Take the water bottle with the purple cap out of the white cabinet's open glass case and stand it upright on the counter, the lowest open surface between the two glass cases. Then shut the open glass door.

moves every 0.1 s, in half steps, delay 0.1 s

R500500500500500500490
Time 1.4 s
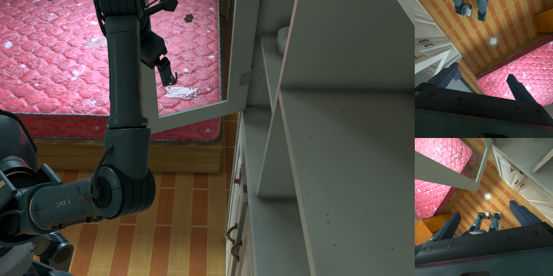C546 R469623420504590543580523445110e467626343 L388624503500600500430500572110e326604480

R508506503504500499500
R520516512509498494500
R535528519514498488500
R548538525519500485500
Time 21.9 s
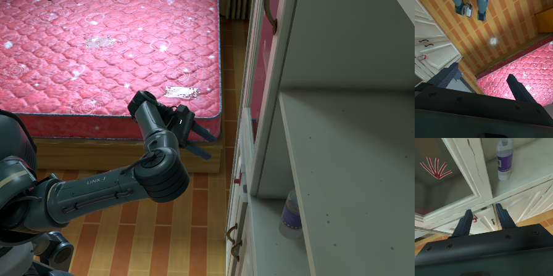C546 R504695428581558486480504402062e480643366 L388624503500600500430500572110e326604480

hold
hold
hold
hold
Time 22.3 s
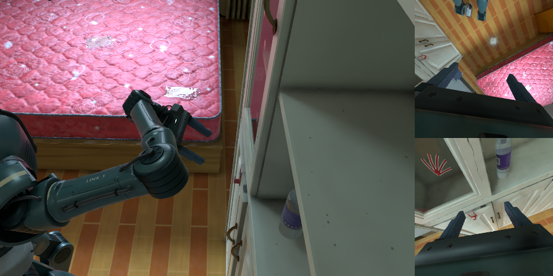C546 R503695428580558486480504402091e480643366 L388624503500600500430500572110e326604480

hold
hold
hold
hold
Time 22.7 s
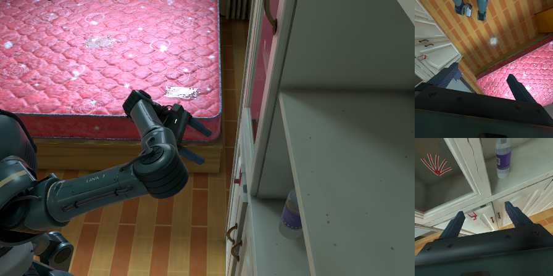C546 R503695428580558486480504402091e480643366 L388624503500600500430500572110e326604480

hold
hold
hold
hold
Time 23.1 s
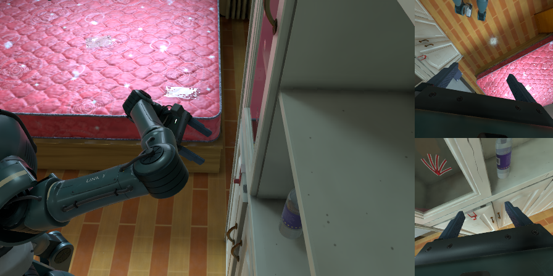C546 R503695428580558486480504402091e480643366 L388624503500600500430500572110e326604480

done
